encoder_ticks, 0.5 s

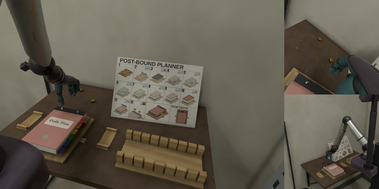R joints -5 49 11 111 46 -23 -35, 552 103 136, 1 1 -100, 100 -8 0, 62, tips 14 8 124, 24 86 126, 6 86 125, -10 40 66, -22 39 60. Torso joints 880. Base. Camera -56 -287 592, 84 9 -53, 15 -99 7
1992,2602,2172,3309,2573,1787,1649,62,14,8,124,24,86,126,6,86,125,-10,40,66,-22,39,60,880,0,0,2048

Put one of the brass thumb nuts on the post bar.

1993,2599,2172,3310,2572,1789,1649,63,15,5,125,23,89,126,6,79,123,-10,40,66,-21,39,60,880,0,0,2048
